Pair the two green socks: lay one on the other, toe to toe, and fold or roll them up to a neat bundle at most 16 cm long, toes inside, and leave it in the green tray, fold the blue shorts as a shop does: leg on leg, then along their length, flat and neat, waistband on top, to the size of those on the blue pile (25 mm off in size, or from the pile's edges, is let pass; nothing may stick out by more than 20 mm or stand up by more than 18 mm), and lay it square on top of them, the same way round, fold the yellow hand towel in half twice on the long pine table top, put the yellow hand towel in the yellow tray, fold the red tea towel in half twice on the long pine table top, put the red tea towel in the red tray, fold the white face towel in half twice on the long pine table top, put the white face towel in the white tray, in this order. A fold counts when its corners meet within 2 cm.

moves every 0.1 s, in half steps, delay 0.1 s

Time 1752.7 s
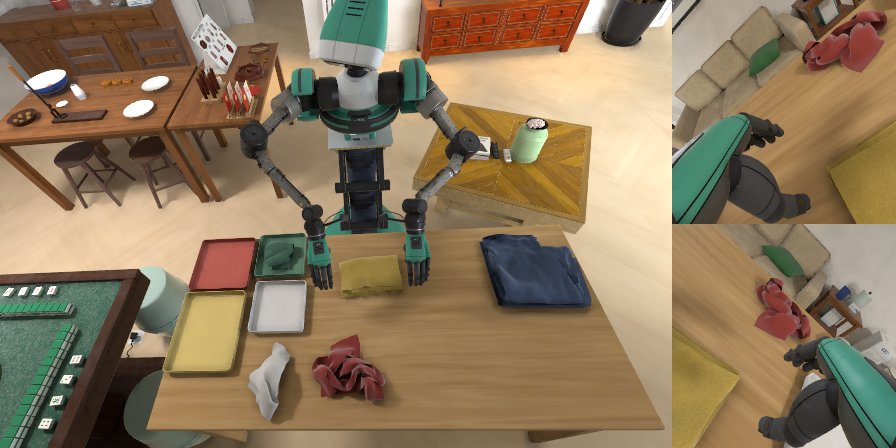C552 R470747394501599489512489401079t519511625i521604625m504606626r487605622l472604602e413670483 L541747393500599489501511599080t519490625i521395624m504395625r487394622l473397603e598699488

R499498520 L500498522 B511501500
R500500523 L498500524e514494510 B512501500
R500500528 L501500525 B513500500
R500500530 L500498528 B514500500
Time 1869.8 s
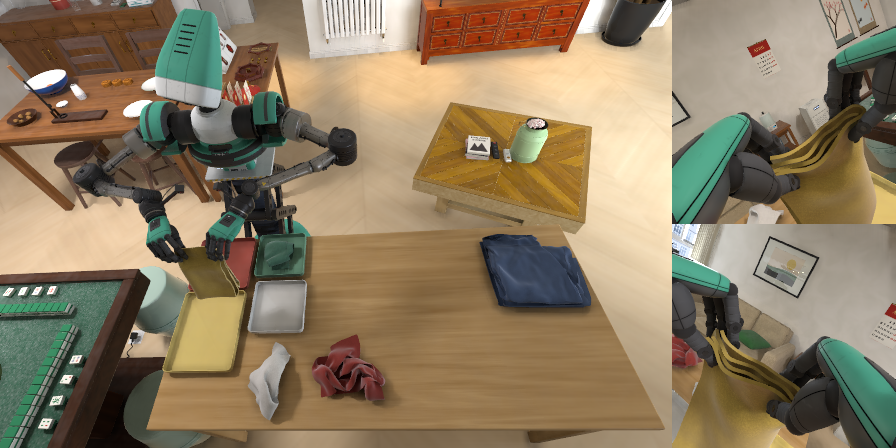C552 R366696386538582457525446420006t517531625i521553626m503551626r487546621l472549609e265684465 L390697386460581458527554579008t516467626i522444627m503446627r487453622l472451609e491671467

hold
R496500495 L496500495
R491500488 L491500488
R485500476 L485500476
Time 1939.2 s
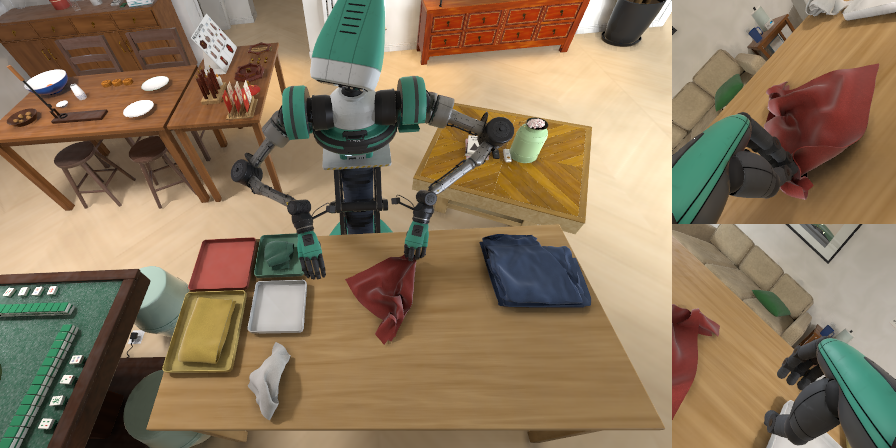C552 R467737393508594467522466409040t515519624i521575625m504575625r488575622l472577609e395711489 L546757415494599487535514592000t514454623i521453624m504446626r487453622l472451609e625687489

L497500497 B489518500
B495509500
hold
hold
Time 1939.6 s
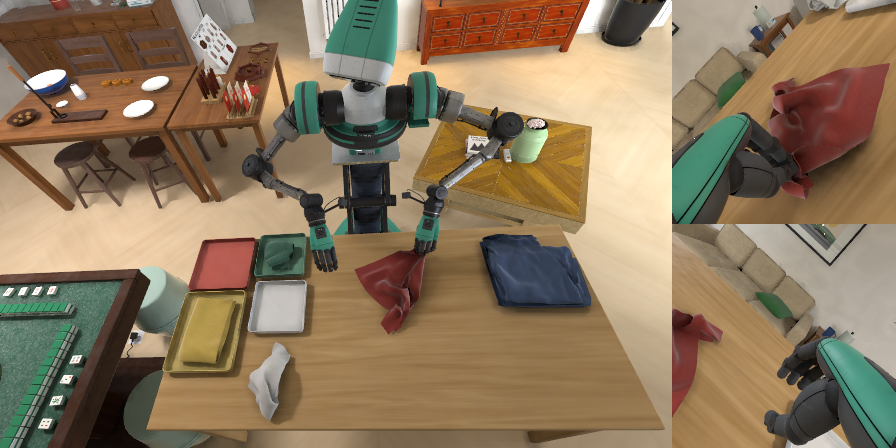C552 R475737398508594466522466409040t515519624i521575625m504574625r488575622l472577609e403711494 L554757420494599487535514592000t514454623i521453624m504446626r487453622l472451609e633687493

hold
hold
hold
hold
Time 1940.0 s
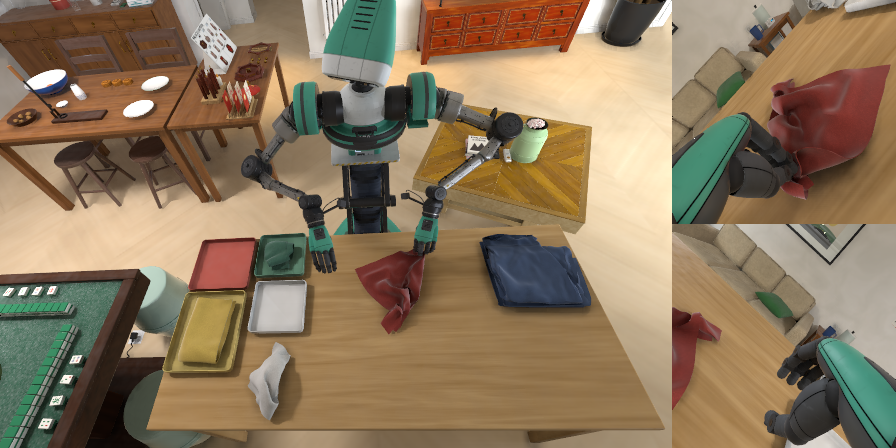C552 R474737397508594467522466409040t515519624i521575625m504574625r488575622l472577609e403711494 L553757419495599487536514592000t514454623i521453624m504446626r487453622l472451609e633687493

hold
hold
hold
hold
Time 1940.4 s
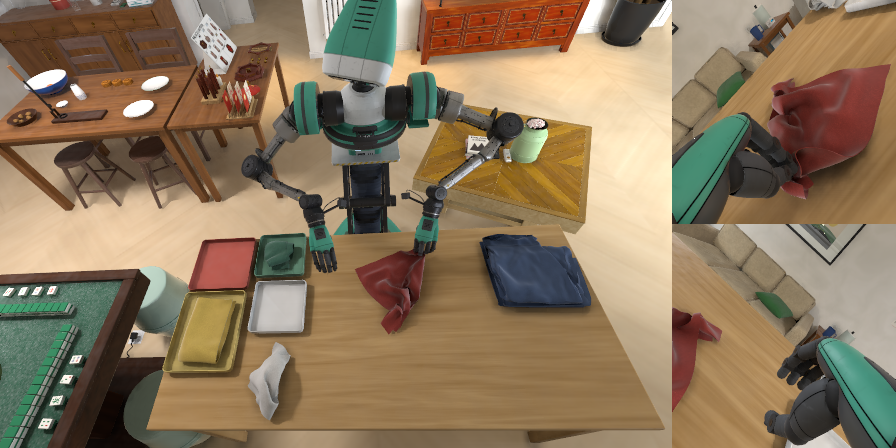C552 R474737397508594467522466409040t515519624i521575625m504575625r488575622l472577609e403711494 L553757419495599487536514592000t514454623i521453624m504446626r487453622l472451609e633687493

hold
R501502508497500499500 L500496500
R504506518495498498500 L498494501
R509512535490498497500 L498488501498500501500
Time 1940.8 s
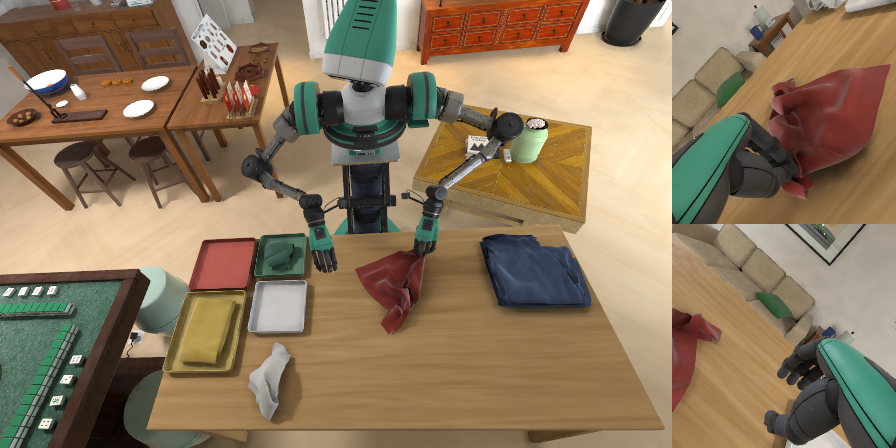C552 R474737398509594466522465409040t515519624i521575625m504575625r488575622l472577609e403711494 L554757419495599487535514592000t514454623i521453624m504446626r487453622l472451609e633687493

R513516551483496496500 L496482501
R520522565479496495500 L496478501498500501500
R525524572476496494500 L494476502
R528526570476496492500 L494476500497500499500
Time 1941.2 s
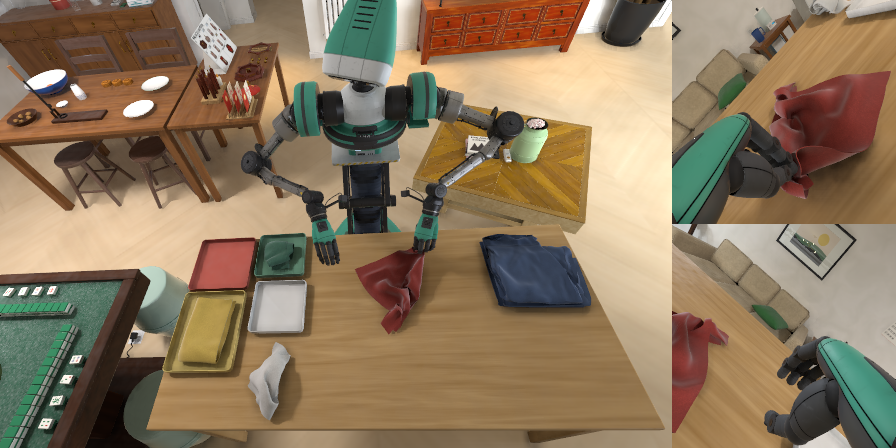C552 R477741407512589456523455414040t515519624i521575625m504575625r488575622l472577609e400713505 L553754419494599486535515592000t514454623i521453624m504446626r487453622l472451609e633686494

R532528563476496494500 L494474500496500501500
R535530549478496493500 L494476500
R537528535480498492500e539538558 L494478500498500501500
R540528526481500494500e549542550 L494478500
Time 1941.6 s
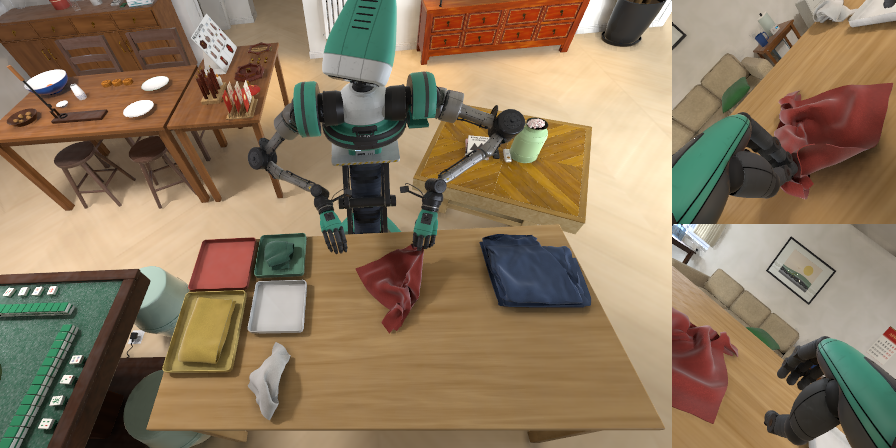C552 R484746420518580442523439424040t515519624i521575625m504575625r488575622l472577609e404720521 L551749419493599484535517592000t514454623i521453624m504446626r487453622l472451609e633684494

R543528518481500494500 L494478500498500501500
R544528516482500496500 L494478500
R544526516483500496500 L494480500498500501500
R546526515483500496500 L494482500
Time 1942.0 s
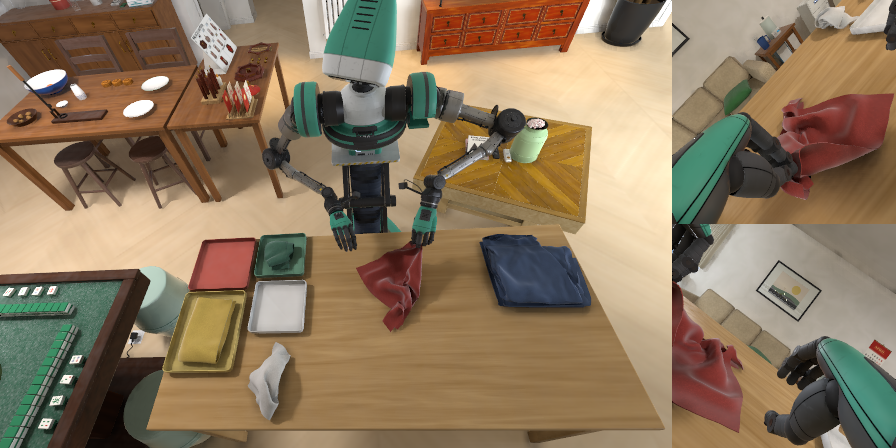C552 R493751424521570432520429433040t515519624i521575625m504575625r488575622l472577609e416729531 L550744419493598483535518592000t514454623i521453624m504446626r487453622l472451609e634684494

R546526515483500496500 L494482500498500501500
R548526514485500495500 L494480500
R549526512485500495500 L494482500498500501500
R549524512485500495500 L494484500
